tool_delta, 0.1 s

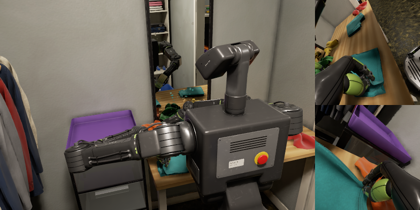R 15 735 1230, -16 99 2, -98 -16 8, 0, tips 16 42 123, 20 57 126, 4 56 125, -12 51 121, -28 53 109. L -12 721 952, 0 100 0, -89 0 -46, 0, tips 13 -50 120, 26 -51 125, 4 -57 127, -13 -48 122, -27 -49 109. Base. Camera 1580, -2 40 92, 100 6 0

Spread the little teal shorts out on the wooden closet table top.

R501501509t501513495i500490497m500497499r500500500l500500500 L499503517500500499500t506478488i493516492m501514493r500501500l500500500 B500500500
